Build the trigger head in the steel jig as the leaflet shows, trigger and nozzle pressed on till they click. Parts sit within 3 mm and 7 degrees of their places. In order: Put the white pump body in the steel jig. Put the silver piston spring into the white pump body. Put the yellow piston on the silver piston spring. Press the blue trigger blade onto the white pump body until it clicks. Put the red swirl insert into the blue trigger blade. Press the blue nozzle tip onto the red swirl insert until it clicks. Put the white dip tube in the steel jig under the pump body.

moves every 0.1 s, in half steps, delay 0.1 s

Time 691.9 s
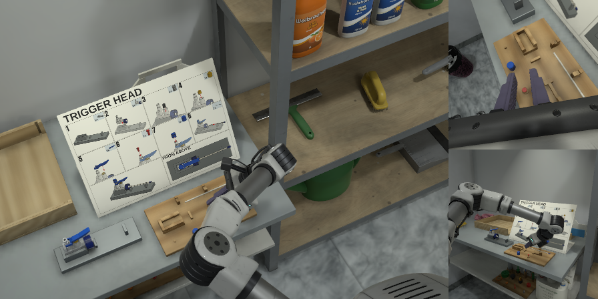C554 R475842447427567486481500598022e479772380

hold
hold
R502514492
R504526486501502497500
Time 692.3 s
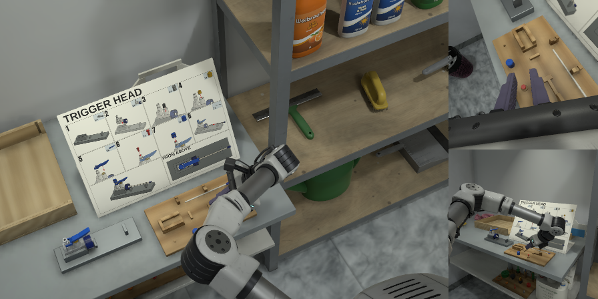C554 R476843447427567486481500598022e479773381

R503534489
R502534496
R502530499
R500522500
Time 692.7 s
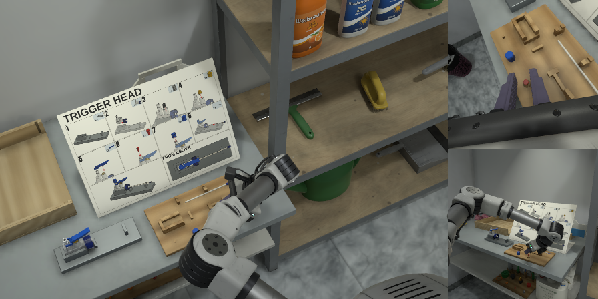C554 R477850446427567487482500598022e478776380

R500512500
hold
hold
R500500500500500500484
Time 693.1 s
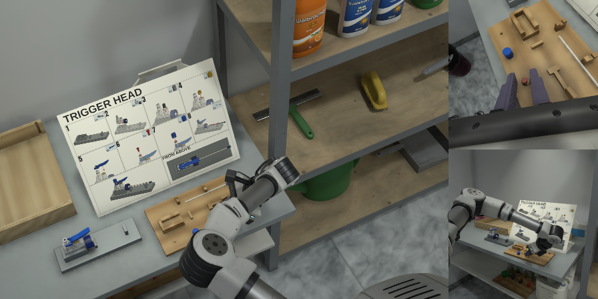C554 R477852446427567487482500598022e478777381

hold
hold
hold
hold
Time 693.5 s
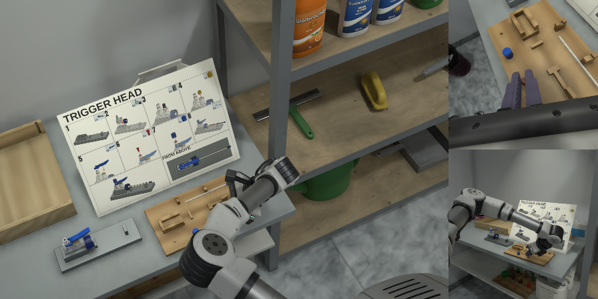C554 R477852446427567487482500598008e478777381

hold
hold
hold
R495478499500498500500
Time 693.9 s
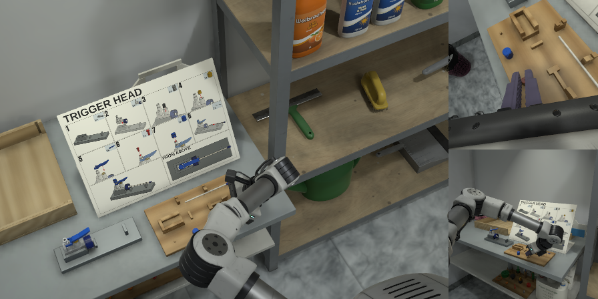C554 R477852446427567487482500598008e478777381

R482458497
R456450491500496500500
R427456487500492500500
R407460482500490500500
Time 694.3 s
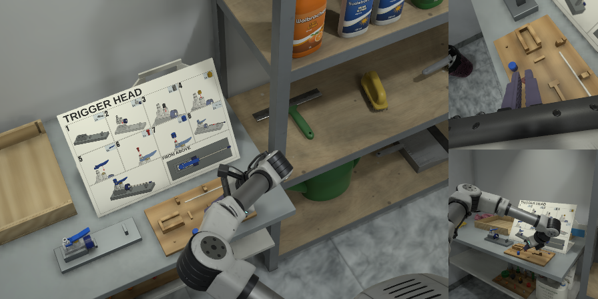C554 R470844444428567485480500598008e477773378

R400464479500490500500
R397466474500492500500
R396468472500492500500
R394470469500490500500
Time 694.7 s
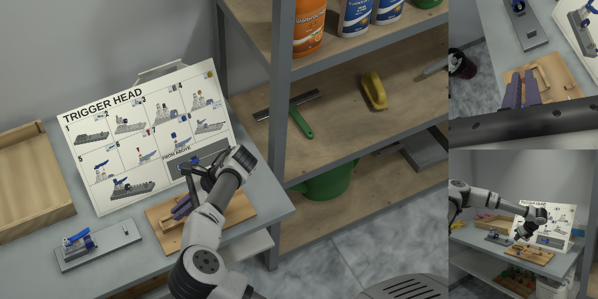C554 R450837440429568480473500596008e474770369

R394472469501490502500
R394476469501492502500
R394478469501492502500
R393482472500490500500
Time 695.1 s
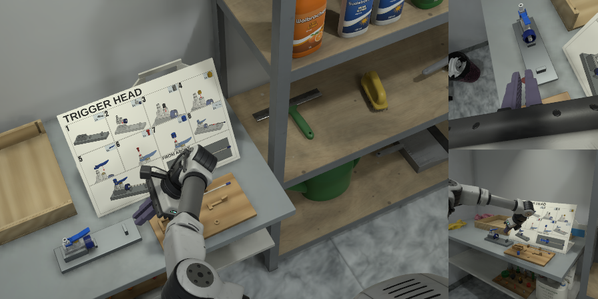C554 R430832434430568476468500595008e471768361

R395486475500490500500
R401492481500492500500
R410494485501494502500
R422498490501494502500
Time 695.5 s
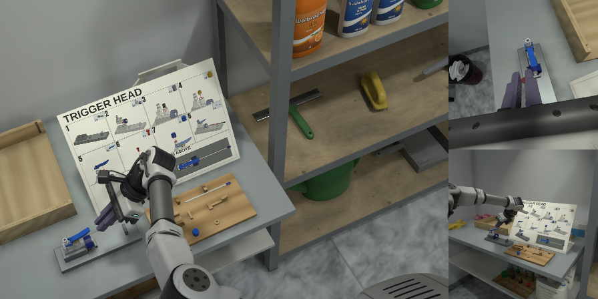C554 R406829428433568471460500592008e470771360

R436500493
R452504498498498501500
R467504498499498503500
R484504500501498502500
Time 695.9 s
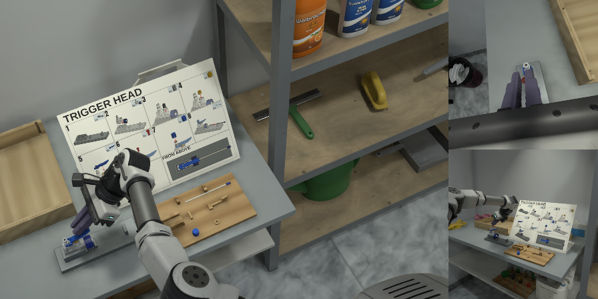C554 R394829427433567468457501590008e470776363

hold
R500500500
hold
R498500501
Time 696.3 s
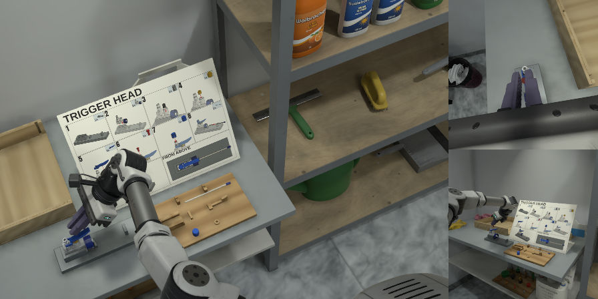C554 R392829426433567468457500590008e470777364

R496500500
R492502498
R491502496
R490500494
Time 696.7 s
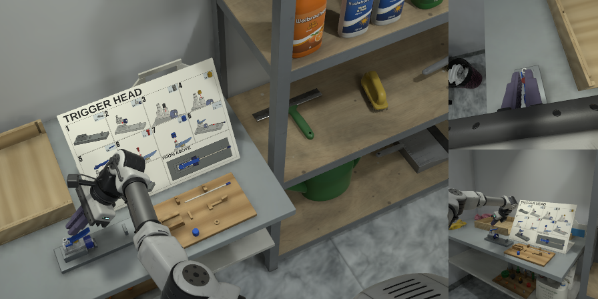C554 R391829426433567468457500590008e470777364

R490500494
R490500494
R489500497
R489500497500502500500
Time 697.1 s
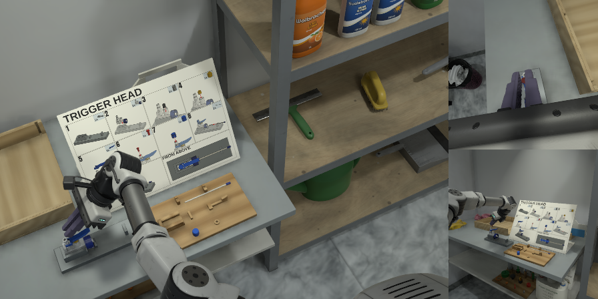C554 R389829425433567468457500590008e469778364

R491502496
R490502494
R491502496
R491502496
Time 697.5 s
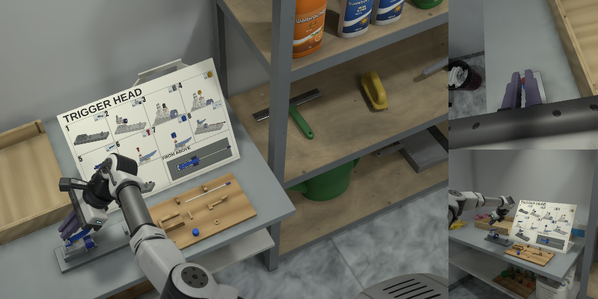C554 R387830424433567469458500591008e469778364

R492506498
R494508497
R497510499
R497510499
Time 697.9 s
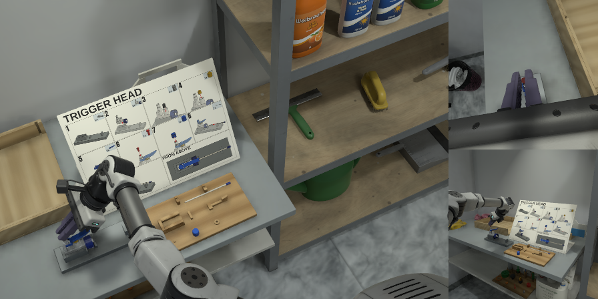C554 R386831424433567469458500591008e469779364

R498510501
R500510500
R500510500
R500512500
